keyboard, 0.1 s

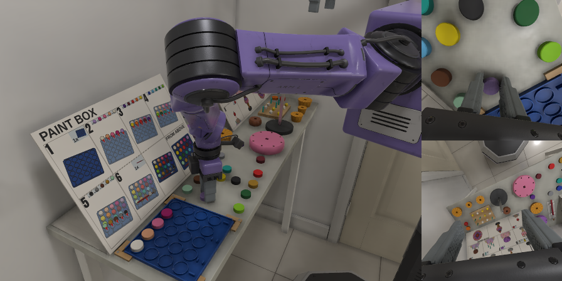R 335 120 1011, 0 100 0, -69 0 -73, 94. L -10 537 649, 0 100 0, 29 0 -96, 28. Base. Camera 1335, 0 50 87, 100 0 0

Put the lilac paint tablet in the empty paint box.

L> x7
